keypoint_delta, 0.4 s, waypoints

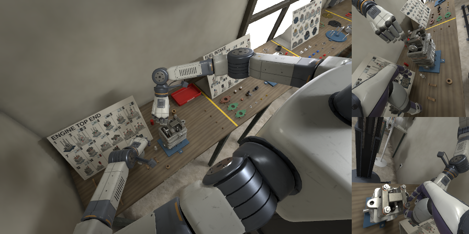R -54 722 441, -1 100 0, -4 0 -100, 13, tips 15 27 125, 15 67 125, 6 44 74, -10 40 66, -21 39 60. L -152 780 296, 0 100 0, -22 0 -98, 81, tips 15 2 124, 24 -95 125, 6 -95 125, -10 -40 66, -22 -39 59. Base. Camera 950, 0 84 54, 100 0 0

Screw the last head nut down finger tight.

R500500500492501503510501495t499500500i500500500m500500501r500500500l500500500 L501500500498501495500501504t500500500m500500500r500500499l501501500 B500500500
